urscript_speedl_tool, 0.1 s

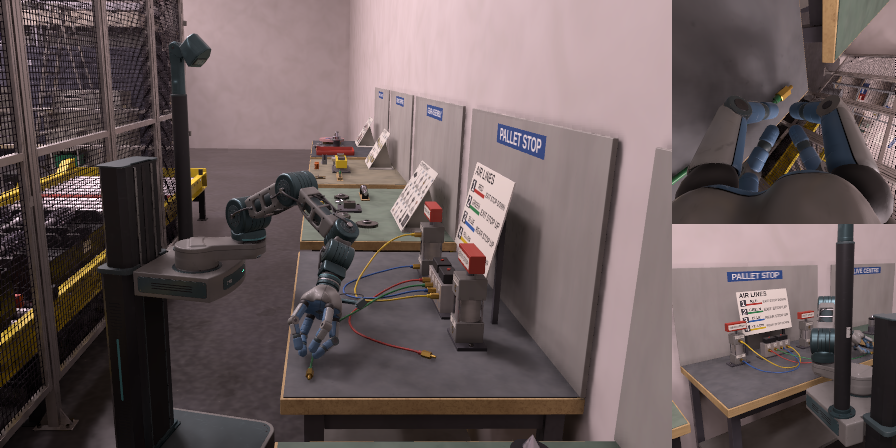R -55 621 1287, -25 65 -71, -82 -54 -20, 28, tips 0 -23 157, 23 0 157, 0 24 158, -24 0 157. Base. Camera 670, 0 24 97, 100 -1 0

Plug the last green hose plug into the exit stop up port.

speedl(in_tool([0.035, -0.006, 0.058, 0.05, 0.05, -0.06]), a=5)
rq_move(210)
set_thumb([0.000, 0.000, 0.000])
set_index([0.000, 0.000, 0.000])
set_middle([0.000, 0.000, 0.000])
set_ring([0.000, 0.000, 0.000])
set_base([0.000, 0.000, 0.00])
